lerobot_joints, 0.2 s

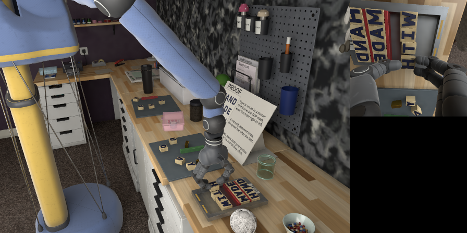R joints 68 79 -120 75 -39 7 -81, 461 -877 786, 0 0 -100, -99 15 0, 28, tips 0 -27 159, 15 23 160, -15 23 161. Torso joints 933. Base. Camera -36 -1573 1460, 41 82 -41, 89 -46 -4
{"j1.pos": 68.3, "j2.pos": 79.4, "j3.pos": -119.6, "j4.pos": 75.3, "j5.pos": -39.2, "j6.pos": 6.9, "j7.pos": -80.6, "grip.pos": 18, "thumb_x.pos": 0.0, "thumb_y.pos": -27.2, "thumb_z.pos": 158.8, "index_x.pos": 15.2, "index_y.pos": 23.3, "index_z.pos": 160.0, "middle_x.pos": -15.2, "middle_y.pos": 23.0, "middle_z.pos": 160.7, "t1.pos": 933.1, "forward.pos": 0.0, "left.pos": 0.0, "turn_left.pos": 0.0}

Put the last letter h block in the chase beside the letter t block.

{"j1.pos": 67.8, "j2.pos": 79.2, "j3.pos": -119.6, "j4.pos": 74.4, "j5.pos": -38.9, "j6.pos": 7.5, "j7.pos": -80.8, "grip.pos": 9, "thumb_x.pos": 0.0, "thumb_y.pos": -18.2, "thumb_z.pos": 154.4, "index_x.pos": 15.2, "index_y.pos": 16.9, "index_z.pos": 157.2, "middle_x.pos": -15.2, "middle_y.pos": 15.0, "middle_z.pos": 156.7, "t1.pos": 933.1, "forward.pos": 0.0, "left.pos": 0.0, "turn_left.pos": 0.0}
